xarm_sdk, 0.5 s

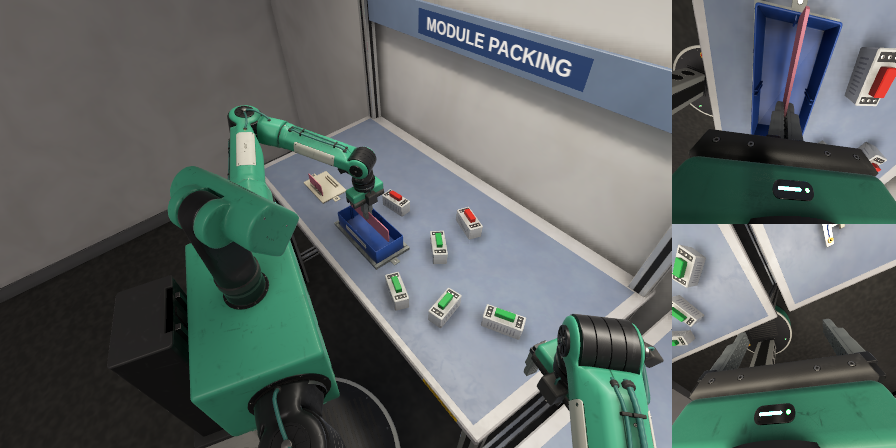R 479 -293 1141, 0 0 -100, 0 -100 0, 110. L 404 418 970, 0 0 -100, 97 24 0, 2. Base. Camera 164 -424 1844, 11 69 -71, 94 -30 -15
right.set_servo_cartesian([479.4, -293.2, 1141.2, 179.9, 0.1, 0.0])
right.set_gripper_position(850)
left.set_servo_cartesian([403.8, 417.8, 969.9, -179.9, -0.1, 104.1])
left.set_gripper_position(19)
base.move(0.0, 0.0, 0.0)

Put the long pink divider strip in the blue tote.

right.set_servo_cartesian([479.4, -293.3, 1141.3, 179.9, 0.1, 0.0])
left.set_servo_cartesian([403.1, 419.1, 957.5, -179.9, 0.0, 104.1])
left.set_gripper_position(0)
